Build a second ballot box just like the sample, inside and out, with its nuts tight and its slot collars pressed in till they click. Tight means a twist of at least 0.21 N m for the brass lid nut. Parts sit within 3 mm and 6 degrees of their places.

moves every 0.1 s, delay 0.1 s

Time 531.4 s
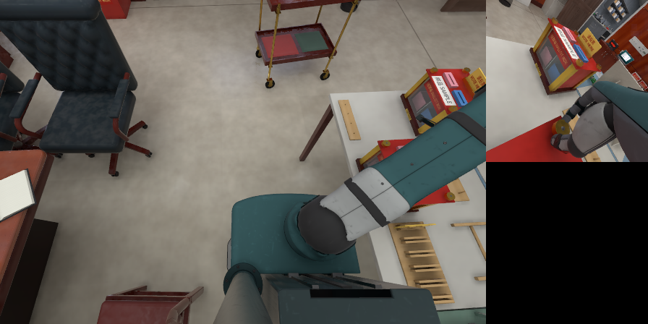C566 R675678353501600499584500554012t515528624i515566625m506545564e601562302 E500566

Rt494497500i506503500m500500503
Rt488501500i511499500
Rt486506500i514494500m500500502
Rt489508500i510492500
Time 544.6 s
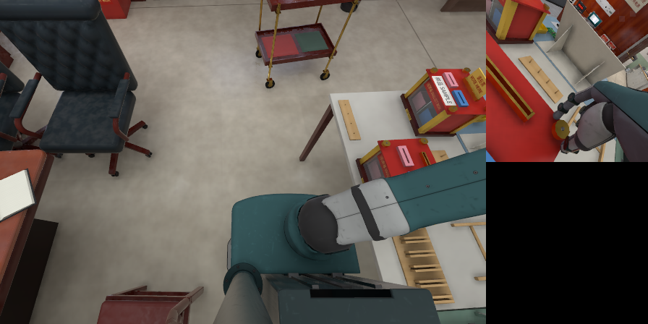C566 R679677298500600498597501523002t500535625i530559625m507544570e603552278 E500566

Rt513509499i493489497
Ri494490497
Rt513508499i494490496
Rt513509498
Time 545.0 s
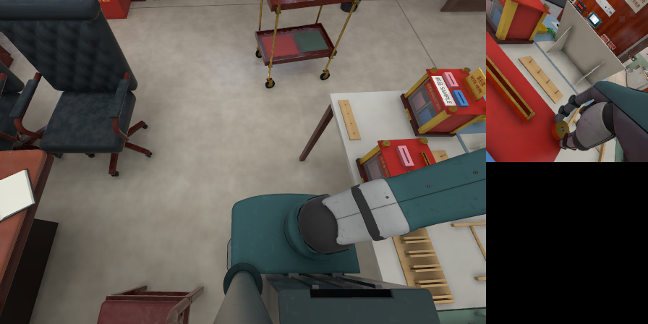C566 R679677298500600498597500523002t502534625i527559626m507544570e603552278 E500566

Rt514510497i493490495
Rt515511496i493489495
Rt515512496i493489495
Rt515514495
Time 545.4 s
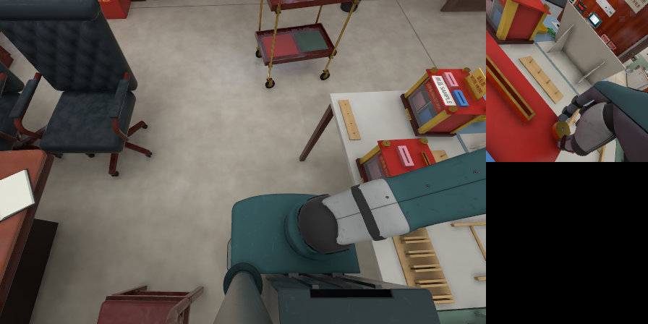C566 R679678298500600498597500523008t506531624i520563626m507544570e603553278 E500566

hold
Rt509498500i497502500
Rt508496500i497504500
Rt507495500i498506500
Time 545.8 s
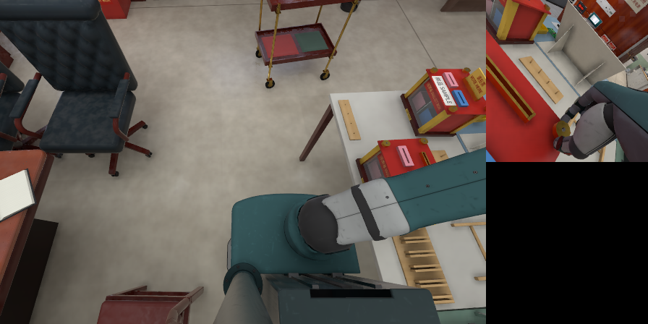C566 R679677298500600498597501524014t514527624i515567626m507544570e603552278 E500566

Rt500497500i501503500
Rt491499500i508501500
Rt485504500i514496500
Rt484508500i515493500
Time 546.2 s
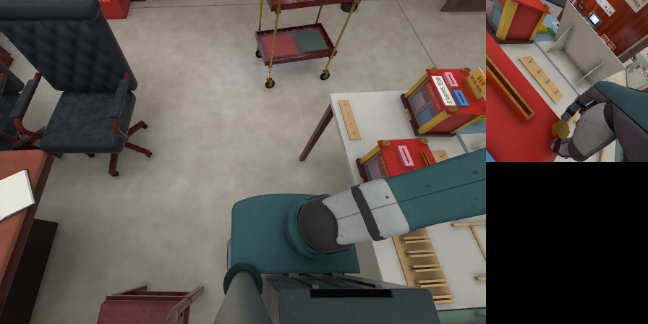C566 R679677298500600498597501523017t507525624i523569626m507544570e603552278 E500566

Rt491509500i509492500
Rt501511500i500490499
Rt509514499i493486497
Rt512514498i492485495
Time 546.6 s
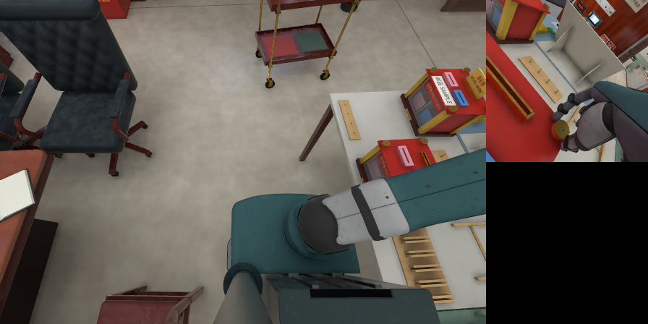C566 R679677298500600498597501523002t500535624i531560626m507544570e603552278 E500566

Rt513509499i494489496
Ri493490496
Rt514509498
Rt514510497i492489495
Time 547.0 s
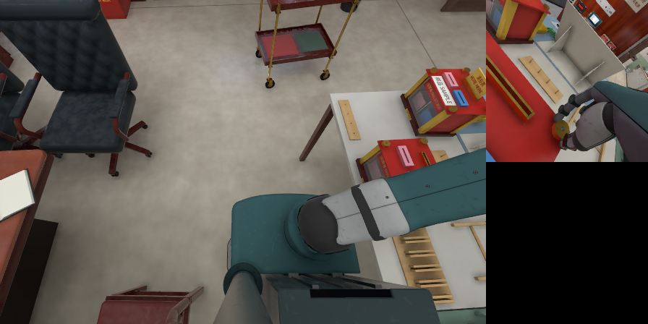C566 R679677298500600498597501523004t503533625i527560626m507544570e603552278 E500566

Rt514512496i493489495
Rt513513495i493488495
Rt513514495i495487495
hold
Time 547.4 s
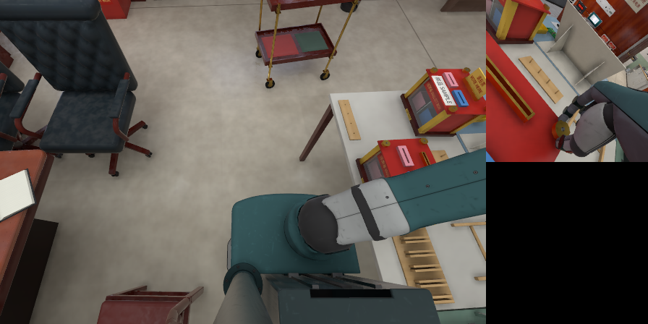C566 R679678298500600498597501523009t508530624i520563626m507544570e603553278 E500566

hold
Rt507498500i497503500
Rt507495500i497506500
Rt505495500i498506500
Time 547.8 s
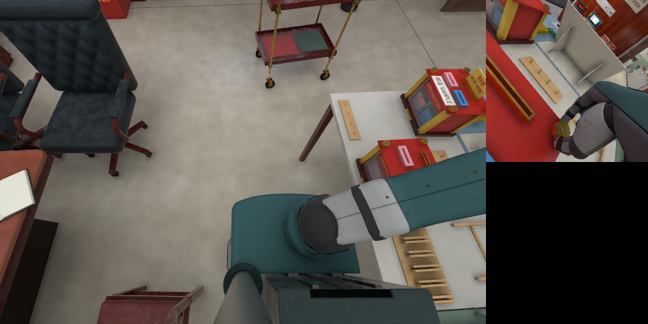C566 R679678298500600498597501524015t514526624i515567626m507544570e603552278 E500566

Rt496498500i505502500
Rt488502500i512498500
Rt483506500i515494500
Rt487509500i511492500
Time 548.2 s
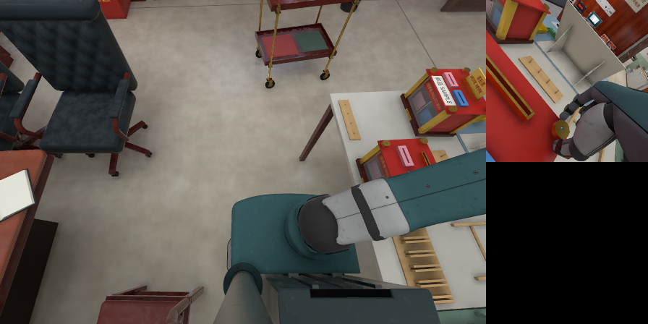C566 R679677298500600498597501523015t504526624i527567626m507544570e603552278 E500566

Rt496510500i503491499
Rt507513499i496488497
Rt512515498i493485495
Rt513509499i493489496
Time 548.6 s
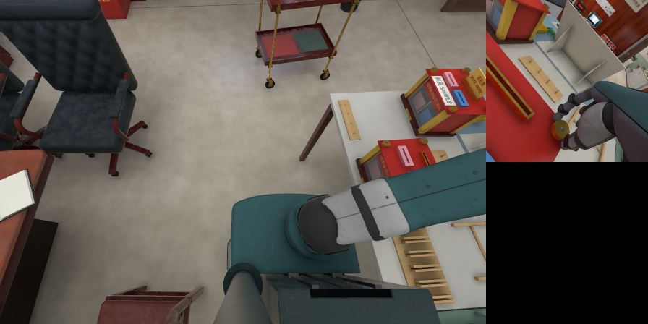C566 R679678298500600498597501523000t500536624i530559625m507544570e603552278 E500566

hold
Rt513508498i493490496
Rt515509498i494489496
Rt516510497i493489495
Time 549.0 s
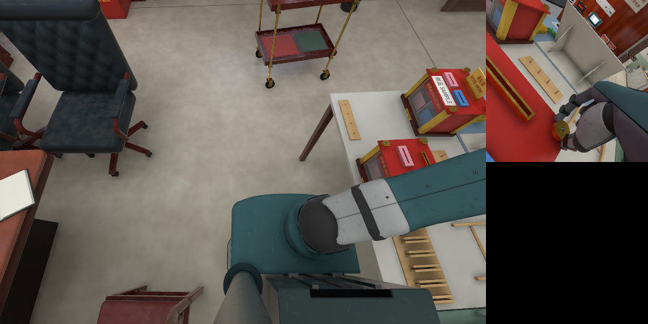C566 R679678298500600498597500523003t501534624i526561626m507544570e603553278 E500566

Rt516511496i493489495
Rt516511496i494488495
Rt517512497i496487496
hold
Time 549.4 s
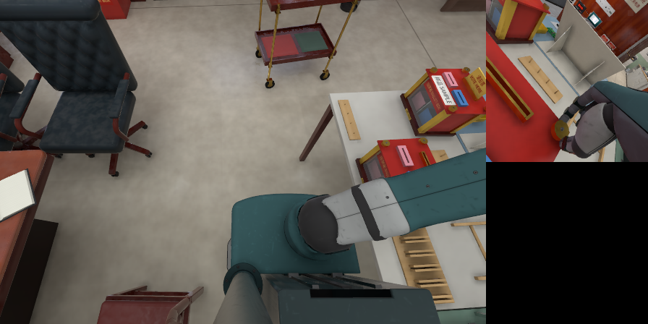C566 R679678298500600498597500523006t503532622i517563625m507544570e602553278 E500566

Rt514496502i497503501
Rt514493501i498506500
Rt511493501i499506500
Rt499497500i502503500
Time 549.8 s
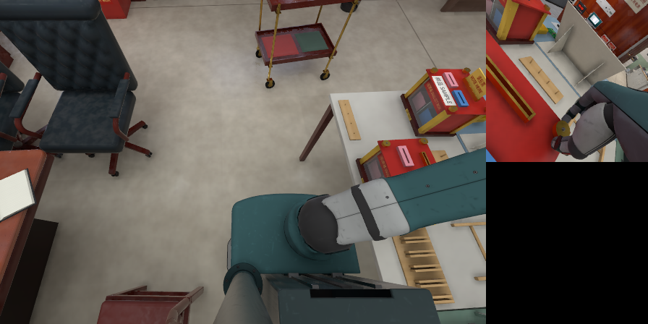C566 R679677298500600498597500524015t515526624i515568626m507544570e603552278 E500566

Rt490500500i509500500
Rt484505500i514495500
Rt485508500i514492500
Rt492509500i507492499
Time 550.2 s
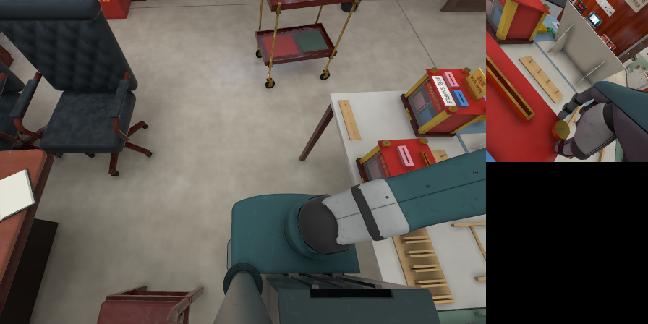C566 R679677298500600498597501523012t500528625i529566626m507544570e603552278 E500566

Rt503512499i499489498
Rt511515498i493486496
Rt512514498i493486496
Rt513508500i494490497
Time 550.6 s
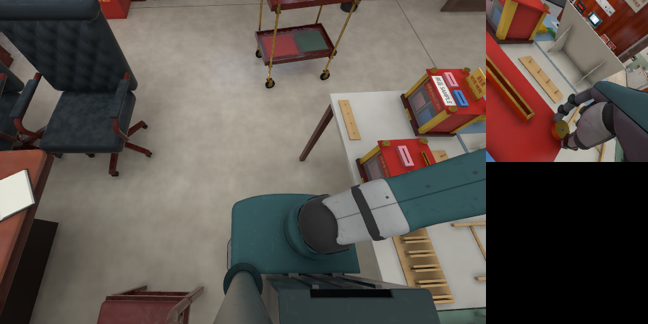C566 R679678298500600498597501523000t500536624i529558625m507544570e603552278 E500566

Rt513507499i493490496
Rt514508498
Rt515509497i493490495
Rt517510497i493490495
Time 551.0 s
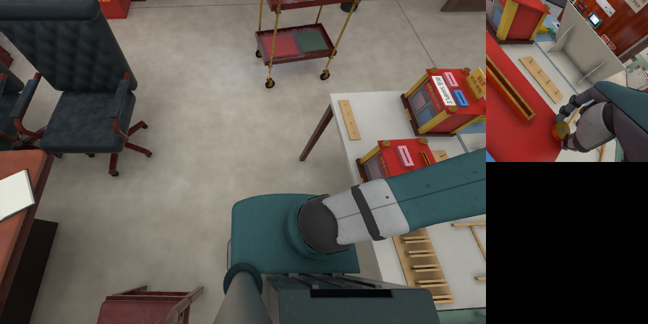C566 R679678298500600498597501524003t500534623i525560625m507544570e603553278 E500566

Rt518511497i493489496
Rt518512497i494488496
Rt519513497
hold
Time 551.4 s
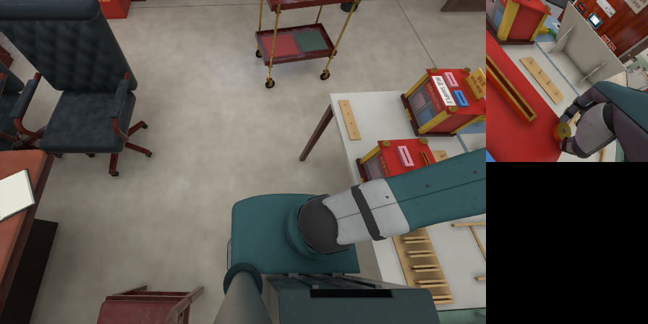C566 R679678298500600498597500524008t504531623i516563626m507544570e602553279 E500566

Rt512508498i500491497
Rt510498500i499501499
Rt511493501i499507500
Ri499506500
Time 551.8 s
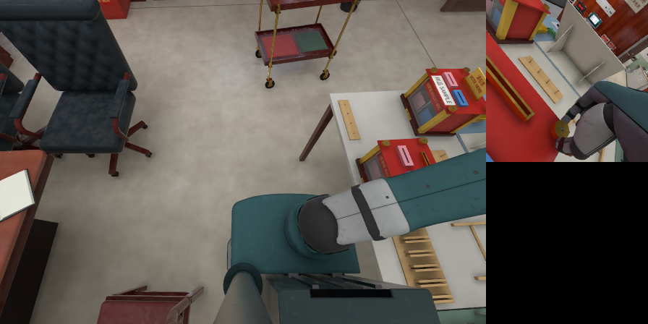C566 R679678298500600498597501524014t514527624i515567625m507544570e603552278 E500566

Rt502497500
Rt499498500
hold
Rt501500500
Rt500501500m500500502
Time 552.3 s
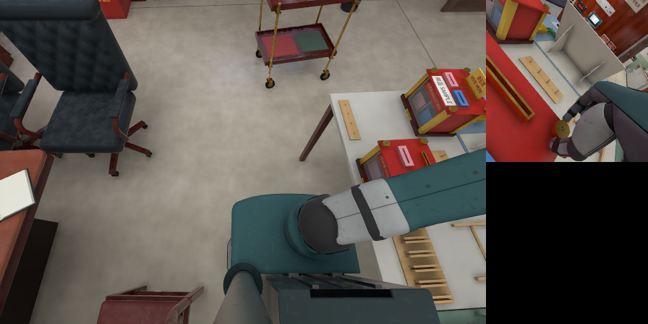C566 R679677298500600498597501523018t516524624i515571626m507544571e603552278 E500566

Rt499500500i501500500
Rm499500502
R500496500t499493500i500506500m499500502
R500489500
R493486500t500495500m500500502
R481486500500499500500i500501500
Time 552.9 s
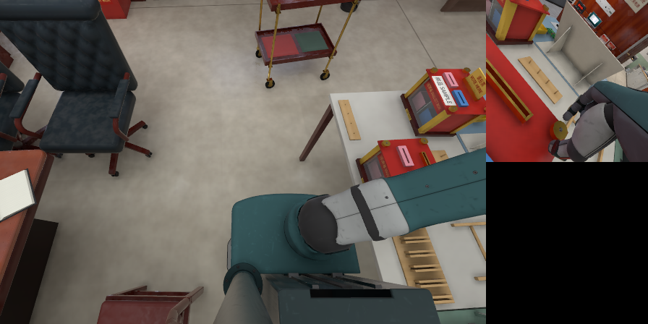C566 R679674298500600498597500523027t515518624i515576626m506544573e600550278 E500566

R469489499
R458495498500498500500
R453499498500498500500
R451500498500498500500
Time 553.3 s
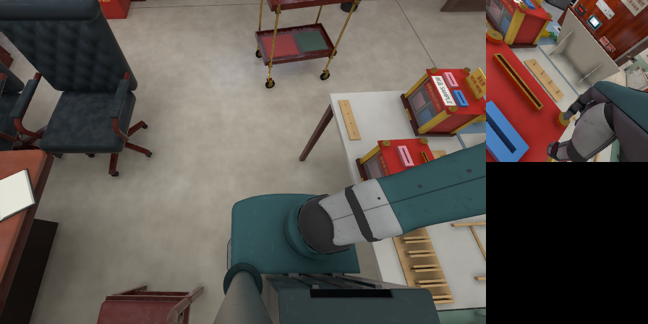C566 R664671297501600498597500525028t515518624i515576626m506544574e591542277 E500566

R453501497500498500500
R458501497500498500500
R469502498
R482506499500499501500
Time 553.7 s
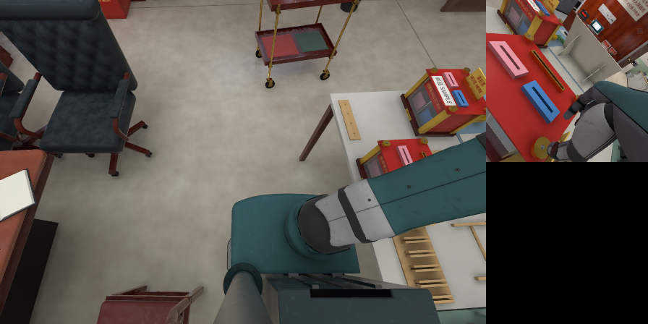C566 R645671296502600498596499528028t515518624i515576626m506544574e584537276 E500566

R492507500
R498504500
hold
hold
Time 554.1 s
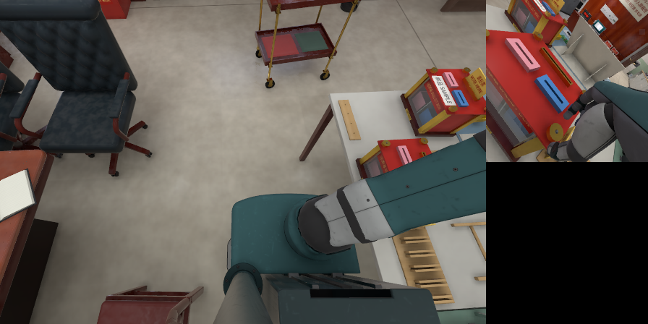C566 R641673295501600498596500529028t515518624i515576626m506544574e585538277 E500566

R500504500
R501509500499499500500
R501510500
R500509500
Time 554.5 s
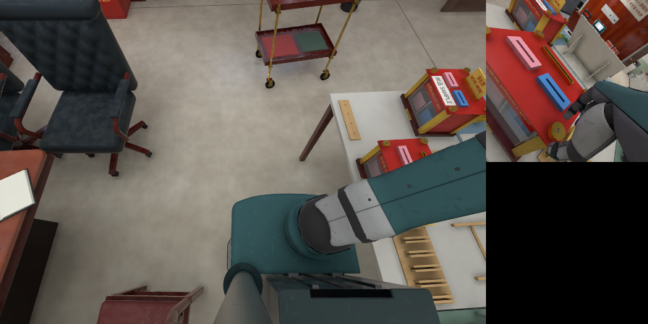C566 R642676295501600497596500529028t515518624i515576626m506544574e588540277 E500566

R500505500
R500502500
hold
hold
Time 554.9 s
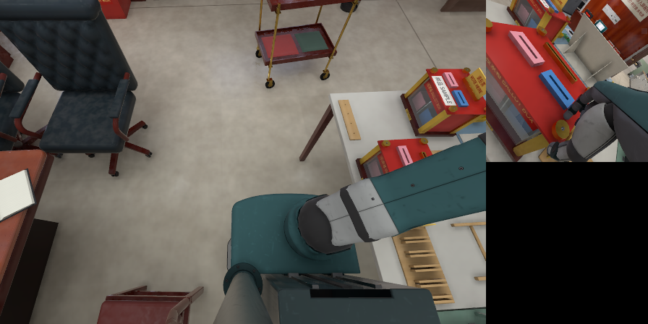C566 R642678295501600497596500529028t515518624i515576626m506544574e589541278 E500566

Rt500505500i500494500
hold
Rt500505500i500494500
Rt500504500i500494500
Rt500504500i500494500
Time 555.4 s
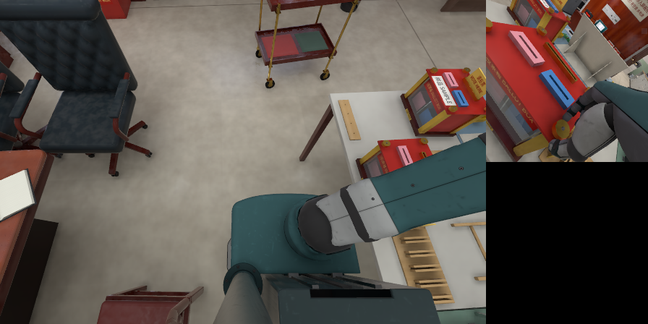C566 R642678295501600497596500529019t515523624i515570626m506544574e589541278 E500566

Rt500504500i500494500
Rt500504500i500498500
Rt500504500
Rt500499500i500496499
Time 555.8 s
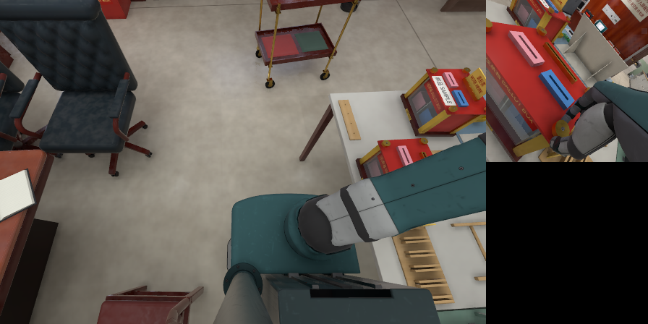C566 R642678295501600497596500529014t515527624i515567626m506544574e589541278 E500566

Rt501504499i501491498m500500499
Rt501510497i502485496m500500497
Rt501513497i502484496
Rt501514496i502484495m500500497
Rm500500497
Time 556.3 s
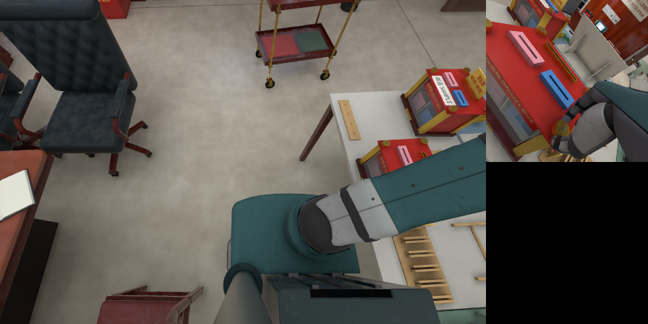C566 R642678295501600497596500530011t515528624i515565626m506544572e589541278 E500566

Rm500500497
Rm500500497
hold
Rm500500497
hold
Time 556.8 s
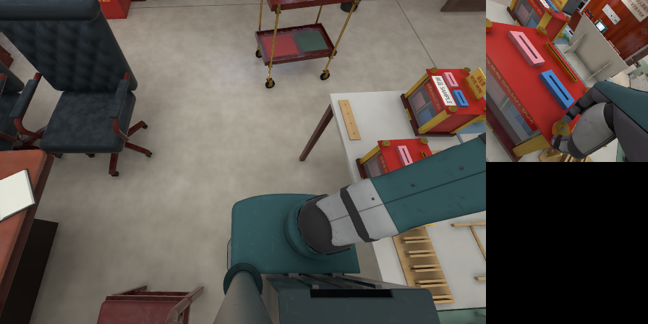C566 R642678295501600497596500530011t515528624i515565626m506544567e589541278 E500566

Rm500500497
hold
hold
Rm500501498
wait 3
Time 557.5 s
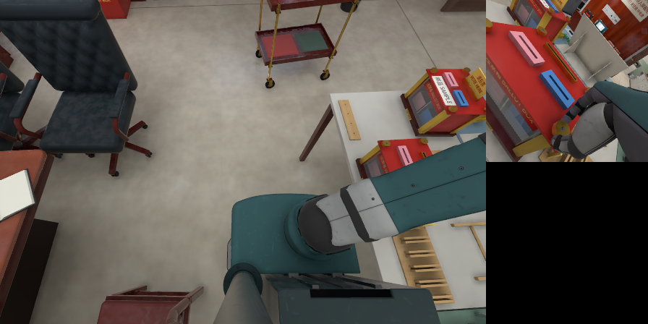C566 R642678295501600497596500530012t515528624i515565626m506545562e589541278 E500566

Rt500508498i501492498m500500501
Rt500496500i500504500m500500502
Rt499495500i502504500m500499503
Rt493497500i507502500m500499503
Rt487502500i512498500m500500503
Rt485507500i514494500
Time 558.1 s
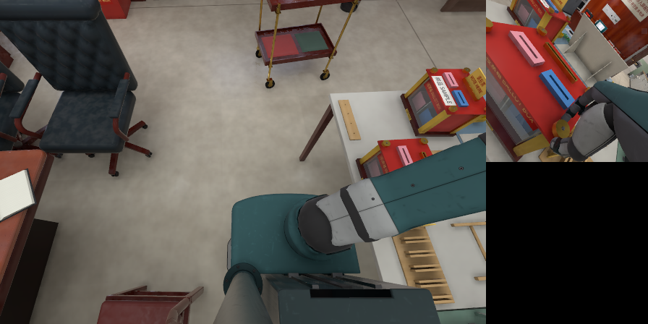C566 R642678295501600497596500529017t510525624i520568626m506544566e589541278 E500566

Rt490508500i509492500
Rt499510500i501490499m500500501
Rt508513499i494487497m500500501
Rt512514498i492485495m500500501
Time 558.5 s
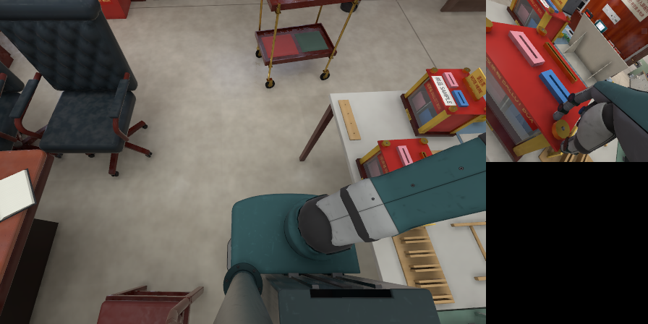C566 R642678295501600497596500529003t500534624i530559626m506544568e589541278 E500566

Rt513508499i494489496m500500501
Rt513508499i494489496
Rt513509498
Rt513510497i494489495
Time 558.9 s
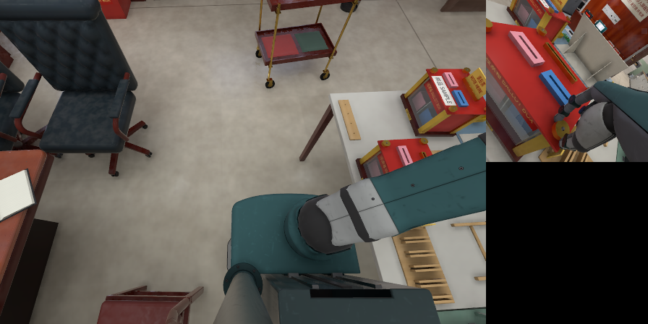C566 R642678295501600497596500529004t503533625i527560626m506544569e589541278 E500566

Rt513511496i494488495
Rt513512496i493488495m500500501
hold
Rt511515495i496486495
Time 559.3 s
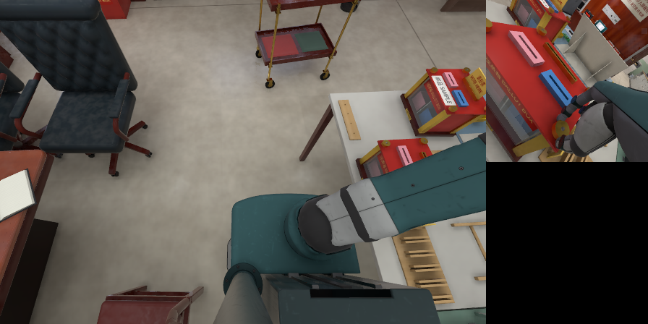C566 R642678295501600497596500530009t510530624i520563626m506544569e589541278 E500566

Ri498485495
Rt503498500i497501500
Rt501495500i498504500
Rt500495500i500504500
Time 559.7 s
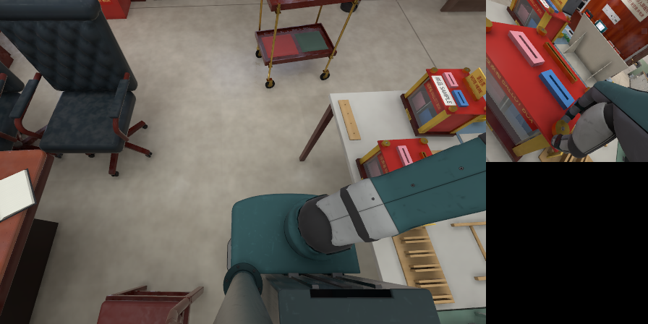C566 R642678295501600497596500530012t515528624i515566626m506544570e589541278 E500566

Rt495497500i504502500
Rt489501500i510499500
Rt486505500i514495500
Rt487508499i512493499
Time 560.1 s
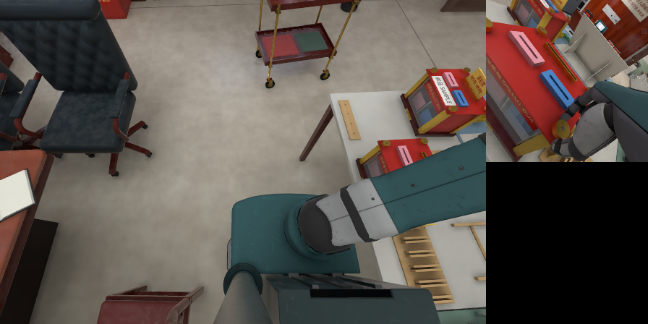C566 R642678295501600497596500529016t507525624i523568626m506545570e589541278 E500566

Rt496509500i505492499
Rt505512499i497489498
Rt511514498i492485496
Rt513509499i493488496
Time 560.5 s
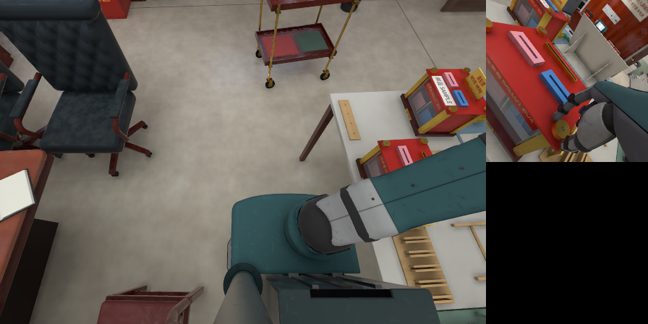C566 R642678295501600497596500529001t501535624i529559626m506545570e589541278 E500566

Ri494489496
Rt512509499i494489496
Rt513510497i494489495
Ri494489495
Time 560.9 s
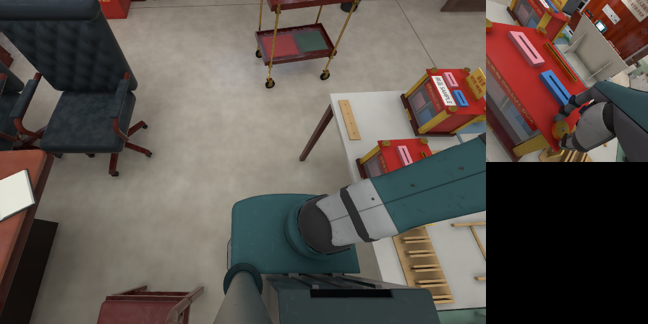C566 R642677295501600497596500530004t504533625i526560626m506545570e589541278 E500566

Rt513512496i494488495
Rt513513496i494487495
Rt512514495i495486495
Rt511515495i497485495
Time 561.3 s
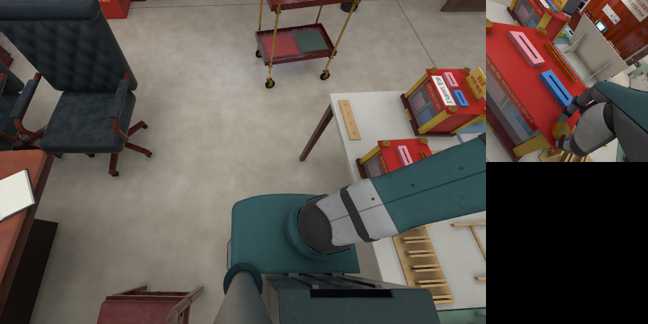C566 R642678295501600497596500530010t510530625i519564626m506545570e589541278 E500566

Rt504499500i497500500
Rt501497500i498503500
Rt500495500i499504500
Rt497496499i502503499
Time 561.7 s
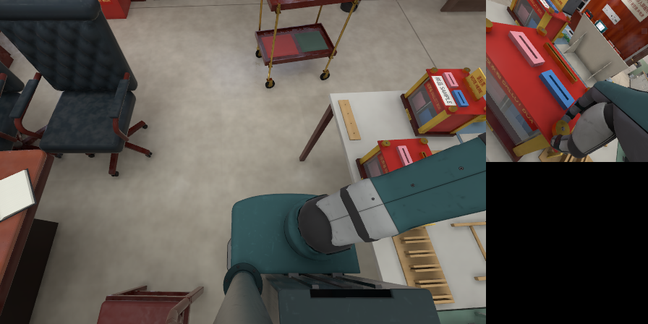C566 R642678295501600497596500530014t515527624i515567626m506545570e589541278 E500566

Rt492499500i508500500
Rt487504500i513497500
Rt486507500i513493500
Rt492508499i508492499
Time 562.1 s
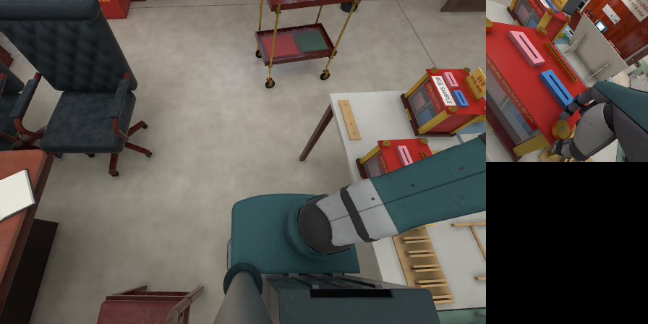C566 R642678295501600497596500529016t506525624i523568626m506545570e589541278 E500566

Rt501511499i500490498
Rt509514499i494487497
Rt511514498i492485496
Rt512508499i493489496
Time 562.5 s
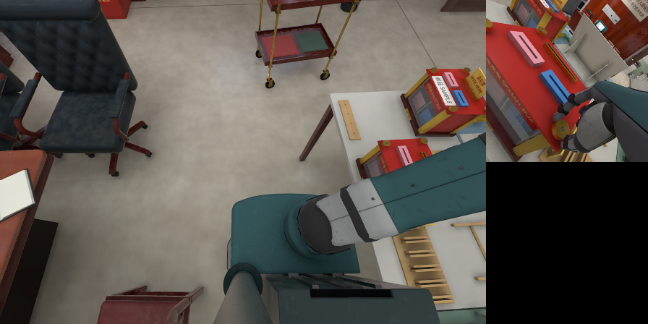C566 R642678295501600497596500529001t501535624i529559625m506545570e589541278 E500566

Rt513508499i494489496
Rt513509498i494489495
Rt513510497i494489495
Rt514511496i494488495
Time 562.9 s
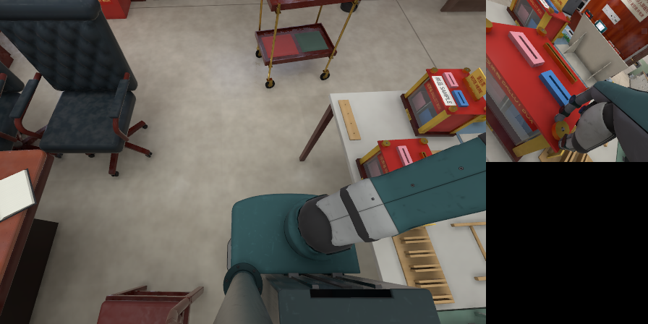C566 R642677296501600497596500530005t504533624i526560626m506545570e589541278 E500566

Rt514512496i494487495
Ri494487495
Rt512515495
Rt511515495
